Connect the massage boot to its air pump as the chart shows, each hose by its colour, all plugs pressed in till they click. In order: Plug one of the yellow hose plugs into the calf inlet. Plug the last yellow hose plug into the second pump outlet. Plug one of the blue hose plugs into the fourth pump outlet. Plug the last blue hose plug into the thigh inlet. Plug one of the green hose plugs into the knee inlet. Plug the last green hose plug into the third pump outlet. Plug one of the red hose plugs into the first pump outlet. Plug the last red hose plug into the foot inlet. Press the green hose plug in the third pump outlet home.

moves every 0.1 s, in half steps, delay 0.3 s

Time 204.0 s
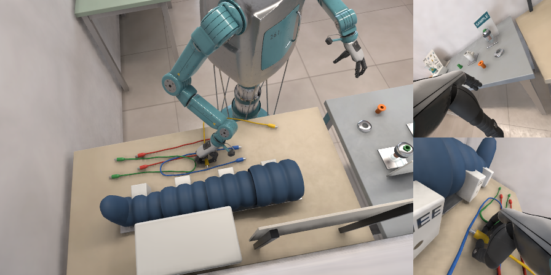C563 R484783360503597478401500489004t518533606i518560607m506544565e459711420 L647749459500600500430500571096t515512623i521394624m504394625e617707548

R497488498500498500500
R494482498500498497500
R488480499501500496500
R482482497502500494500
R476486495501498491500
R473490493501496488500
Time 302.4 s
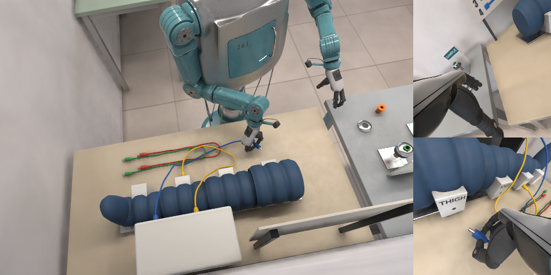C563 R540772375539592501425532442004t517533606i519559608m507545563e477725426 L618749421500600500453500588096t515512623i521394624m504394625e614707516

R502500501500502500500e497500493
R503502500501506498500
R505502496501510498500e505498486
R508504496501514498500e509498484
R511504495501518498500e511498481
R512506496501520498500e512498479
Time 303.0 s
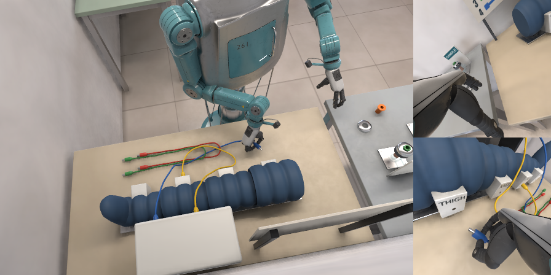C563 R540772375539592501424533444004t517533606i519559608m507545563e477725425 L618749421500600500453500588096t515512623i521394624m504394625e614707516

R511504495501520498500e512496476
R509504494501520498500e512496476
R510504493501522498500e515496476
R512504494501522498500e515494479
R512502494501520498500
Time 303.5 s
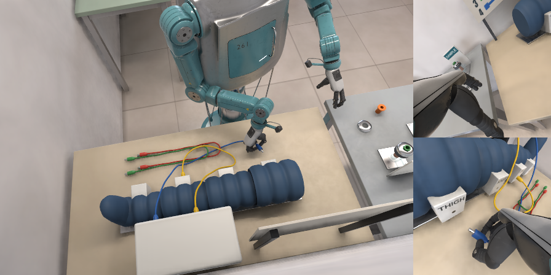C563 R542774374540591495417534457004t517533606i519559608m507545563e480724420 L618749421500600500453500588096t515512623i521394624m504394625e614707516

R510502493504520498500e517494483
R508500489504522498500e515494476
R509500484503520500500e514492473
R508500486503518500500e513492478
R505500489503516500500
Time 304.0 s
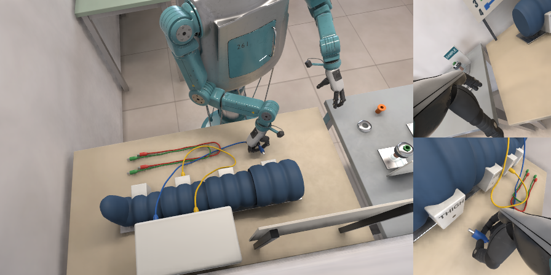C563 R545774372540591489411536472004t517533606i519559608m507545563e484723415 L618749421500600500453500588096t515512623i521394624m504394625e614707516

R503500492501512498500e506494485
R502500494501508498500
R501500496
hold
hold
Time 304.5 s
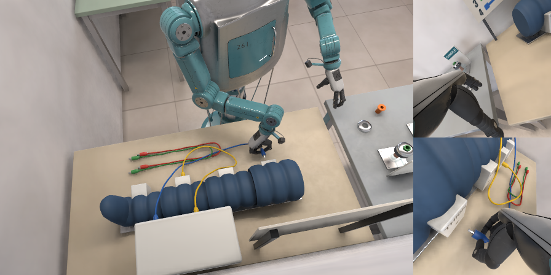C563 R547775368539591484408538489004t517533606i519559608m507545563e487721410 L618749421500600500453500588096t515512623i521394624m504394625e614707516

hold
R502500497
R503500492
R501500491t503507497
R501500491
R501502491
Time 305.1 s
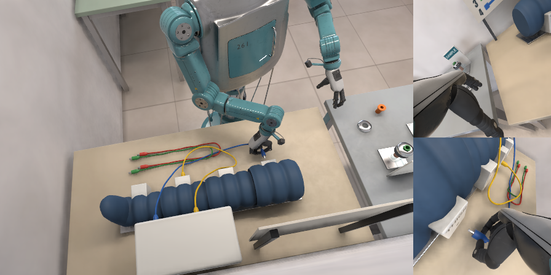C563 R547775367539591484408538491004t517533606i519559608m507545563e488721409 L618749421500600500453500588096t515512623i521394624m504394625e614707516

R503500492
R503500492
R501500491
R501500491
R501500491
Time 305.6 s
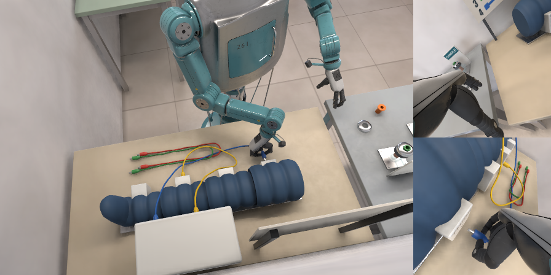C563 R547775365539591484408538491005t518533606i519559608m507545563e489720407 L618749421500600500453500588096t515512623i521394624m504394625e614707516

R503500492
R503500492
R502498494
R501498496
hold
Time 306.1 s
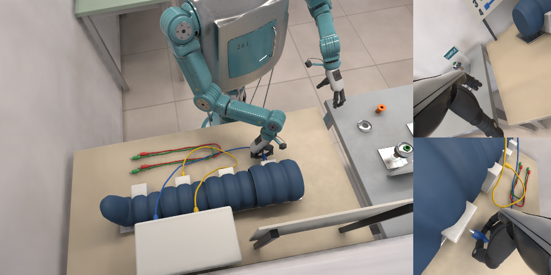C563 R548775363539591484408538491005t518533606i519559608m507545563e489720406 L618749421500600500453500588096t515512623i521394624m504394625e614707516

R501500496
hold
R501500496
hold
R502498497
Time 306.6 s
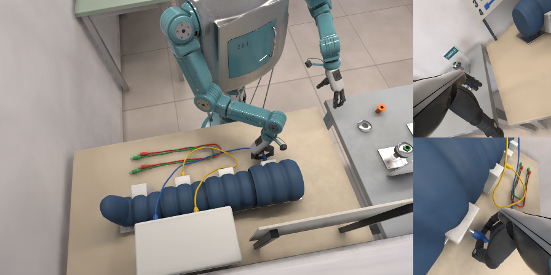C563 R548775361539591484408538491005t518533606i519559608m507545563e490719405 L618749421500600500453500588096t515512623i521394624m504394625e614707516

R502500497
R501500496
R501500496
R501500496
R502500494
